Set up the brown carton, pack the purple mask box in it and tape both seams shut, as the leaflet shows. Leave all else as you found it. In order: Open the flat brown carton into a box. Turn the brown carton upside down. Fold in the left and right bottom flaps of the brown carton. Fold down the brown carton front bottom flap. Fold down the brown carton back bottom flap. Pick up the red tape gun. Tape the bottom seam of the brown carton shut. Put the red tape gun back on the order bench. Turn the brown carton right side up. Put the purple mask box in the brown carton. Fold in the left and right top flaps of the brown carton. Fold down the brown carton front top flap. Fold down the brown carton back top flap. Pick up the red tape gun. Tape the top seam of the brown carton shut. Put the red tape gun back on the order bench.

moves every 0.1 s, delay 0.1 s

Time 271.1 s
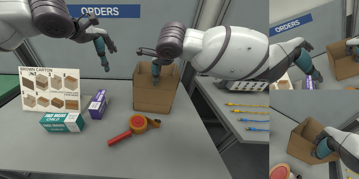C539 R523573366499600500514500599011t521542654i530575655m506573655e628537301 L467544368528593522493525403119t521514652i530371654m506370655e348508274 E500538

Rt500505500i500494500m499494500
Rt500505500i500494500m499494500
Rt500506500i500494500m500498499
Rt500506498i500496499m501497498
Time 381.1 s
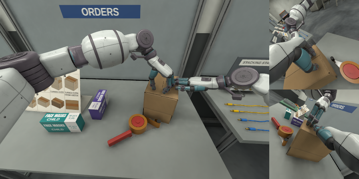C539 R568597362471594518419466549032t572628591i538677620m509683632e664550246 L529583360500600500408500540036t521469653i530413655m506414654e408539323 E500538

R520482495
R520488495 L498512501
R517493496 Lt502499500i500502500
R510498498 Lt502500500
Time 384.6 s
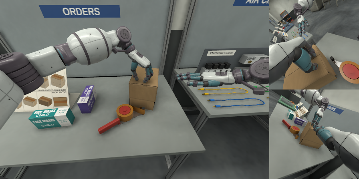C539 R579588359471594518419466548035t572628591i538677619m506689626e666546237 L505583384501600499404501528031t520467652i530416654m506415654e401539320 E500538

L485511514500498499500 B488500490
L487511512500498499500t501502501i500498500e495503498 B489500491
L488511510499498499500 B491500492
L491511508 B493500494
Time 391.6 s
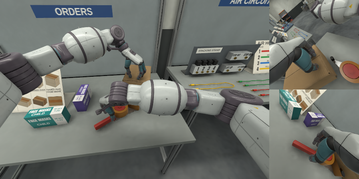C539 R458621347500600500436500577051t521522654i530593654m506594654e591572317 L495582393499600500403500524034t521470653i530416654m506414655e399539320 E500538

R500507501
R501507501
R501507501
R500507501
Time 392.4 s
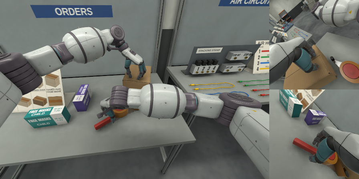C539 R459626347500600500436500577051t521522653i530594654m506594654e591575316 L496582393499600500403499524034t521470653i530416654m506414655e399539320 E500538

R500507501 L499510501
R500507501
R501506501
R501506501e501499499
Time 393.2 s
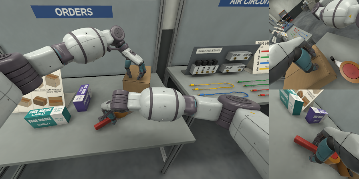C539 R459631347500600500436500577051t521522653i530594654m506594654e591577316 L495583393499600500403500524034t521469653i530416654m506414655e399539320 E500538

hold
Rt500502500i500498500m500499500
Rt500505500i500495500m500496500
Rt500505500
Rt500505500i500496500m500496500
Rt500504500i500496500m500496500
Rt500504500i500496500m500496500
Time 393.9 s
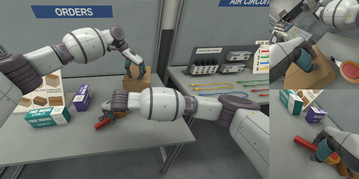C539 R459631348500600500436500577042t521527653i530589654m506590654e591577316 L495583393499600500403499524034t521469653i530416654m506414655e399539320 E500538

Rt500504500i500496500m500496500
Rt500504500i500496500m500496500
Rt500504500i500496500m500496500
Rt500504500i500496500m500496500
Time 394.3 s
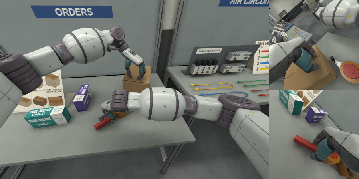C539 R459631348500600500436500577033t522531653i530584654m506585654e591577316 L495583393499600500403499524034t521469653i530416654m506414655e399539320 E500538

Rt500504500i500496500m500496500
Rt500504500i500498500m500496500
Rt500505500i500501500m500496500
Rt500505500m500501500
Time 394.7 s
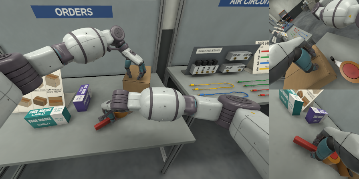C539 R459631348500600500436500577023t522536653i530580655m506580654e591577316 L495583393499600500403500524034t521469653i530416654m506414655e399539320 E500538

Rt500505500m500501500
Rt500506498i500495499m500498499
Rt501516495i500488497m500493498
Rt502525490i500482494m500489496
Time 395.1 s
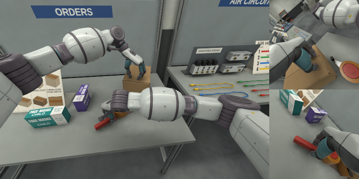C539 R459631347500600500436500577020t522540654i530581654m506581654e591577316 L495583393499600500403499524034t521469653i530416654m506414655e399539320 E500538

Rt503527489i500483494m500489496
Ri500483494
hold
hold
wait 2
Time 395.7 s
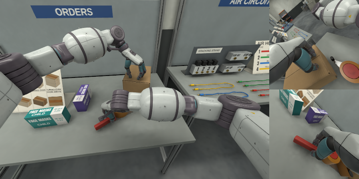C539 R459631347500600500436500577016t522542652i530578654m505579654e592577316 L495583393499600500403500524034t521469653i530416654m506414655e399539320 E500538

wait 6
R500500501
hold
hold
hold
R500499501
R500496501
R500493500
R500491499
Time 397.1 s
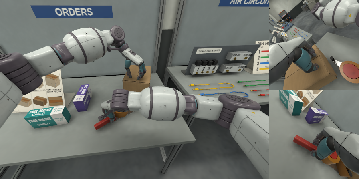C539 R459630347500600500436500577016t522542652i530578654m505579654e592577316 L495583393499600500403500524034t521469653i530416654m506414655e399539320 E500538

R500489498t502525490m501488495
R500487497
R501485495
R501486495
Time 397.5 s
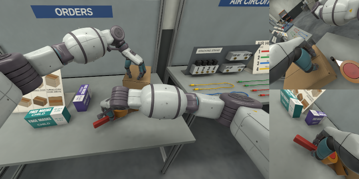C539 R459626346500600500436500577016t522542652i531578654m506580655e592575316 L495583393499600500403500524034t521469653i530416654m506414655e399539320 E500538

R501492497
hold
hold
hold
hold
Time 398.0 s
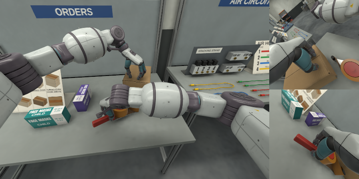C539 R459622344500600500436500577016t522542652i531578654m506580655e592574316 L496583393499600500403500524034t521469653i530416654m506414655e399539320 E500538

R502499501499500502500e507499498
R505498501496500506500t503525491
R507498500495501507500
R507498500495501507500
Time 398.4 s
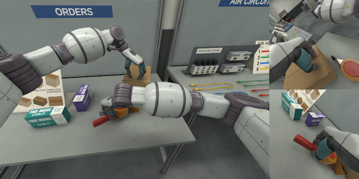C539 R460622344494600496436500577016t522542652i531578654m506580655e595574315 L496583393500600500403500524034t521469653i530416654m506414655e399539320 E500538

R507499500494501507500
R507498501494501508500
R509493499494502508500
R511489497494502508500
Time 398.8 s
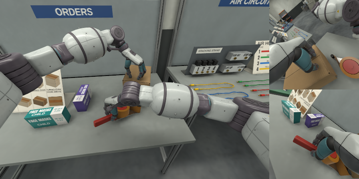C539 R462621343485598488437500578016t522542652i531578654m506579654e601576311 L496583393500600500403500524034t521469653i530416654m506414655e399539320 E500538

R512485497494502509500e522499488
R512486497494503509500
R512486498493503509500
R512486498493503509500
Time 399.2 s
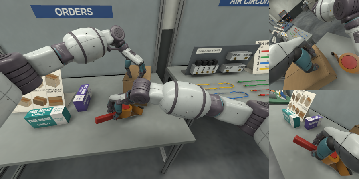C539 R467614341472594480440499580016t522542652i531578654m506579654e610576307 L495583393499600500403500524034t521469653i530416654m506414655e399539320 E500538

R514486500493503510500
R516486501493504510500
R518486503493504511500
R518486503493504511500e524500481
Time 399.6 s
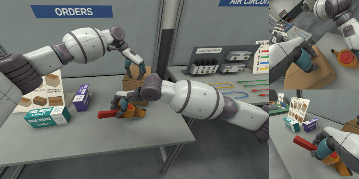C539 R472608340461588473443500582016t522542652i531578654m506579654e618577300 L495583393500600500403500524034t521469653i530416654m506414655e399539320 E500538

R518486504493504511500
R518486504494505510500
R521488506494505511500
R523490506494505511500
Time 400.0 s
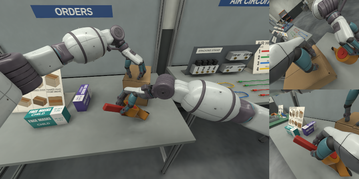C539 R479601341447579468448499585016t522542652i531578654m506579654e628577293 L495583393500600500403500524034t521469653i530416654m506414655e399539320 E500538

R525491508494505511500
R525491507494505511500t504525491i498482494e521499476
R525491508494505511500
R525491508495505511500
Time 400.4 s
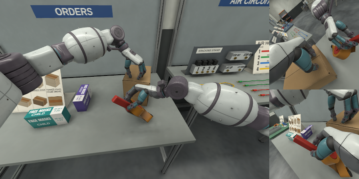C539 R488596343433566466454499589016t522542652i530578654m506579654e637577283 L495583393500600500403500524034t521469653i530416654m506414655e399539320 E500538

R526489509495504511500
R528487509496504510500
R528486509496504510500
R528485510496504509500
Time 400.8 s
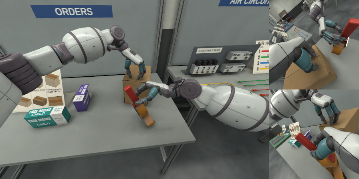C539 R499591346422553467460499592016t523542653i528578654m506577654e644577273 L495583393500600500403500524034t521469653i530416654m506414655e399539320 E500538

R528486510496504509500t501525491e512498481
R528486510497504509500
R528486511497504510500
R527486511497504510500
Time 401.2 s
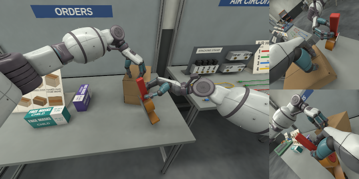C539 R510583350414540469466499594016t523541653i528578654m506577654e649577264 L495582393500600500403500524034t521469653i530416654m506414655e399539320 E500538

R526486511497503508500
R525485511498503506500
R524485511499503505500e506497490
R524485511499503505500
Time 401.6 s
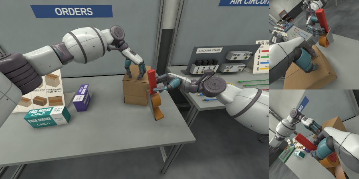C539 R522576355408527473472499596016t523541653i528578654m506577654e652578258 L495582393499600500403500524034t521469653i530416654m506414655e399539320 E500538

R523485512498503505500
R523485512498503506500
R524485511499503506500
R524486511499503505500t500525491i501482494
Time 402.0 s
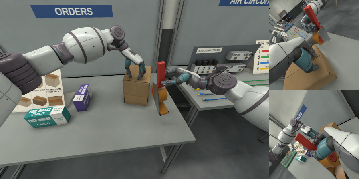C539 R531569359405520476476499597016t523541653i528578654m506577653e654577254 L495582393499600500403500524034t521469653i530416654m506414655e399539320 E500538

R524484511499503505500e503497493
R523485512499503506500
R523485512499503506500
R523487512499503505500
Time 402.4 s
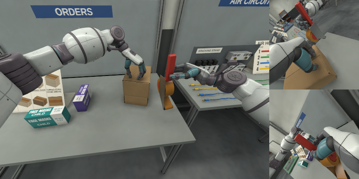C539 R542562364403512481481499598016t522541653i529578654m506577653e655578251 L495583393500600500403500524034t521469653i530416654m506414655e399539320 E500538

R524485512499503505500
R521486511499502505500e502498497
R513491507499501504500
hold
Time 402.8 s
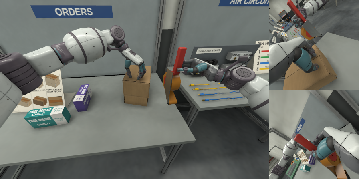C539 R551556368401505484484499599016t522541653i529578654m506577653e656577249 L495583393499600500403499524034t521469653i530416654m506414655e399539320 E500538

hold
hold
hold
R497496517501503500500
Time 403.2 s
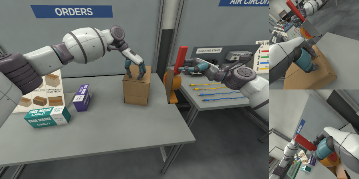C539 R552555368401504484484499599016t522541653i529578654m506577653e656577249 L495583393499600500403500524034t521469653i530416654m506414655e399539320 E500538

R493492532502505500500
R490490539503506500500
R489491538503507499500
R490490537503507499500e489495527
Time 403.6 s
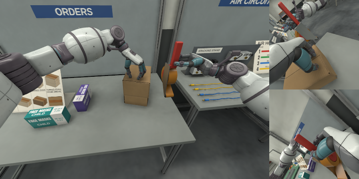C539 R549552380401504491491497600016t522541653i529578654m506577653e652579257 L496583393499600500403500524034t521469653i530416654m506414655e399539320 E500538

R491490537503507499500
R491490538503507499500
R491491538503507499500
R496494540502506500500
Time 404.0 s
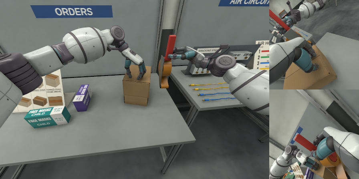C539 R545548396400506500499493600016t522541653i529578654m506577653e647578269 L495583393499600500403499524034t521469653i530416654m506414655e399539320 E500538

R501497542502506500500
R504499543502505500500e482498526
R505498543502505500500t499526491m501491497
R505498543501505500500
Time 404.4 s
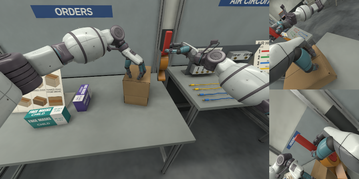C539 R545547411400506506505490599016t522541653i529578654m506576653e639578280 L495583393499600500403499524034t521469653i530416654m506414655e399539320 E500538

R504499543501505500500
R504499543502505500500
R503499542502505500500
R497499538502504500500
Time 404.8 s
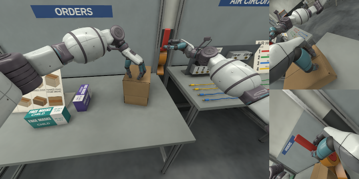C539 R547546429401506512511488599016t521541653i529577654m507577654e628578291 L495583393499600500403499524034t521469653i530416654m506414655e399539320 E500538

R490500535503502499500e472497525
R487502533503501499500
R486503533503501500500
R486503533503501500500
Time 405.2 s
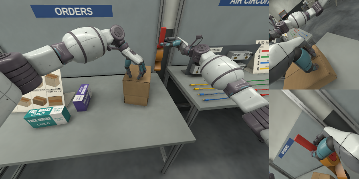C539 R543546445401506514513485598016t521541653i529577654m507577654e616577303 L495582393499600500403499524034t521469653i530416654m506414655e399539320 E500538

R484502531503501499500
R474504520503502499500
R463506509504502500500e481505507
R456508503504502500500
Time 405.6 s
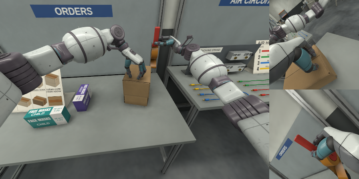C539 R536546455401506515514481597016t521541653i529577654m507577654e601575312 L496582393499600500403500524034t521469653i530416654m506414655e399539320 E500538

R456506501503502500500
R462506496502501500500
R471503492502501500500t501526490
R476502489502501500500
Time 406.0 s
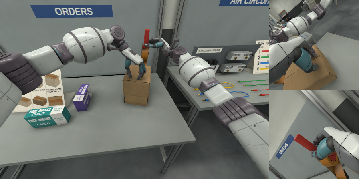C539 R517550454402506517516477596016t521541653i529577654m507577654e595579313 L496582393500600500403500524034t521469653i530416654m506414655e400539320 E500538

R477501489
R485502494501500500500
hold
hold
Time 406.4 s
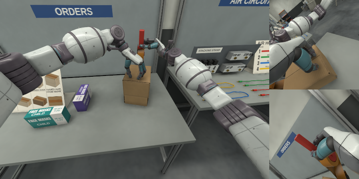C539 R509550450402506519517475595016t522541653i529577654m507576654e595582312 L495582393499600500403500524034t521469653i530416654m506414655e399539320 E500538

hold
R500500501
hold
hold
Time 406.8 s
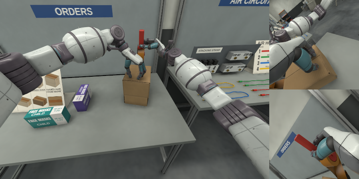C539 R509550450402506518516475595016t522541653i529577654m507576654e595582312 L495582393499600500403500524034t521469653i530416654m506414655e399539320 E500538

hold
hold
hold
R500501501499500500500
R500501501496500500500
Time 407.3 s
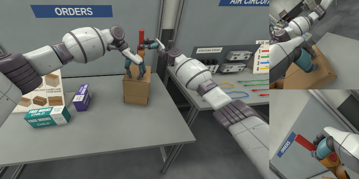C539 R509550450402506518516475595016t522541653i529577654m507576654e595582312 L495582393499600500403500524034t521469653i530416654m506414655e399539320 E500538

R500501501495500501500
R501500500496500501500
R500501500497500500500
R500501500498500500500
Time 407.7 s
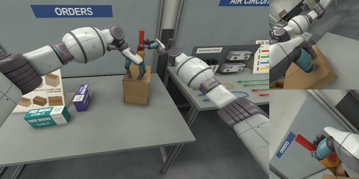C539 R509550450402506518517482597016t522541653i529577654m507576654e598579312 L495582393499600500403500524034t521469653i530416654m506414655e399539320 E500538

R501501501498500500500
R500501501498500500500
R500500500t502526491m500491496
R499501500499500501500
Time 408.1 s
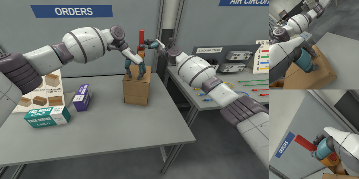C539 R509550450402506518517485597016t521541653i529577654m507577654e600576312 L495582393499600500403499524034t521469653i530416654m506414655e399539320 E500538

R500502500498500501500
R500501500498500500500
hold
R500501501
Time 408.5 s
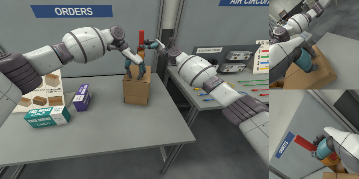C539 R509550449402506518517487598016t520540653i529577654m506577654e601575311 L495582393499600500403499524034t521469653i530416654m506414655e399539320 E500538

hold
hold
Rt504527491
hold
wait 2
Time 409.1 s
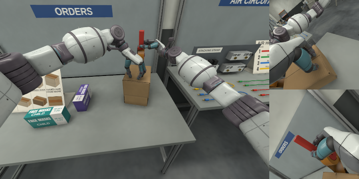C539 R509550449402506518517487598016t521540653i529577654m506577654e602575311 L495582393499600500403499524034t521469653i530416654m506414655e399539320 E500538

hold
R500500501498500501500
R500500501496500501500
R500500501496500501500e507485501
R500500502496500500500
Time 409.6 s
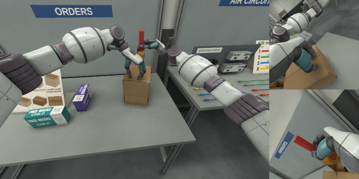C539 R509550449402506518517490598016t520540653i530576654m506577654e603574312 L495582393499600500403500524034t521469653i530416654m506414655e399539320 E500538

R500501502495500500500t506527490
R500501501494500501500
R501500501495500501500
R501500501495500500500
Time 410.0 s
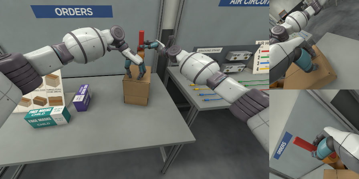C539 R509551449402506517517497598016t519540653i530576654m506578654e605568312 L495583393499600500403500524034t521469653i530416654m506414655e399539320 E500538

R500500501496500500500
Rt509527490
hold
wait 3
Rt510527490
